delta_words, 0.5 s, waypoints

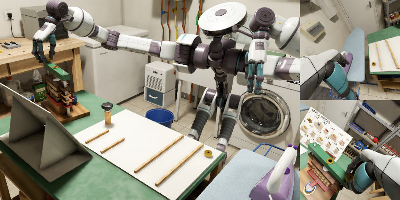R -509 415 1307, 1 100 1, -57 1 -82, 21, tips 21 38 153, 34 79 154, 9 80 154. L 412 398 996, 0 100 0, 18 0 98, 119, tips 21 14 152, 30 -130 154, 6 -130 154. Camera 684, 1 44 90, 100 -3 0

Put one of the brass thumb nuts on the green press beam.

R down 1 away 1 cw 58 tipleft 1 close 14t502509498i498493498m500495499 L right 0 tipaway 0
